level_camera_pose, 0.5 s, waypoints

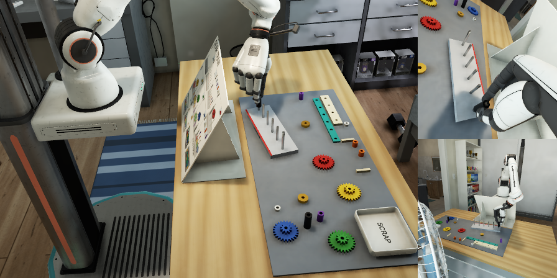R 115 762 1166, 1 100 2, -40 2 -92, 4, tips 22 48 177, 22 82 178, 9 63 94, -14 59 84, -31 58 76. Base. Camera 842, -5 63 78, 100 7 0
R529690541501600502460502408004t500500500i500500500m500500500r500500500l500500500 B500500500

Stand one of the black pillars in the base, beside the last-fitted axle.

R529693541501600502460502408000t499505498i501497499m501499501r500499502l501499501
